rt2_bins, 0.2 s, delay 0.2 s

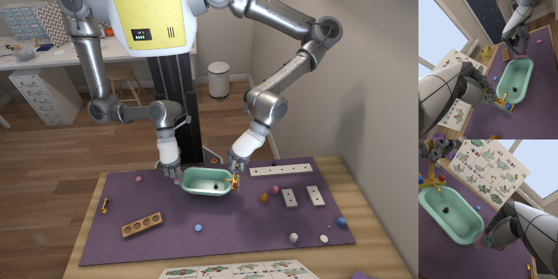R 471 40 126, 1 0 -100, 100 8 1, 2, tips 16 37 134, 17 63 136, 7 47 80, -11 44 71. L 509 254 181, 5 -6 -100, -64 77 -8, 0, tips 17 -43 134, 25 -57 135, 6 -56 135, -11 -47 60. Base. Camera 947 163 780, -69 1 -72, 6 100 -5

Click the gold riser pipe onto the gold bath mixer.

0 128 128 128 128 128 128 247 128 128 128 128 128 128 128 128 128 128 128 128 128 127 127 128 128 128 255 128 128 128 128 128 128 128 128 128 128 128 128 128 128 128
